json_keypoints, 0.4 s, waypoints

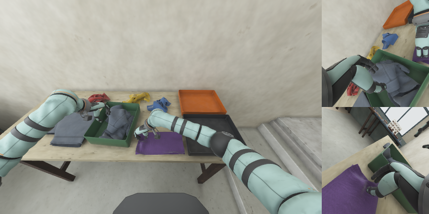R 440 111 853, 0 -1 -100, 2 100 -1, 22, tips 13 22 104, 18 56 106, 3 57 106. L 476 291 1005, 0 0 -100, -94 34 0, 40, tips 13 -13 104, 18 -65 105, 4 -66 105. Base. Head 0 40. Camera 116 1 1428, 71 0 -70, 0 -100 0
{"right": {"points": [440.6, 111.4, 972.9, 439.7, 89.9, 853.0, 440.7, 131.5, 852.8], "thumb": [12.6, 22.2, 104.3], "index": [17.8, 56.3, 105.5], "middle": [3.1, 56.7, 105.5]}, "left": {"points": [476.0, 290.9, 1125.3, 447.5, 300.8, 1005.3, 503.7, 280.7, 1005.2], "thumb": [12.9, -13.1, 104.3], "index": [18.0, -65.3, 105.5], "middle": [3.5, -65.7, 105.4]}, "base": [0.0, 0.0, 0.000], "head": [0.000, 0.699]}

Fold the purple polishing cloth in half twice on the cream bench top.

{"right": {"points": [440.5, 103.6, 963.7, 440.1, 74.6, 843.6, 442.0, 133.1, 843.8], "thumb": [12.6, 13.9, 104.3], "index": [17.9, 64.7, 105.5], "middle": [3.1, 64.7, 105.5]}, "left": {"points": [476.1, 290.8, 1125.2, 447.4, 301.0, 1005.3, 504.0, 280.7, 1005.1], "thumb": [13.0, -13.6, 104.5], "index": [18.0, -65.3, 105.2], "middle": [3.5, -65.9, 105.4]}, "base": [-0.1, 0.0, 0.000]}
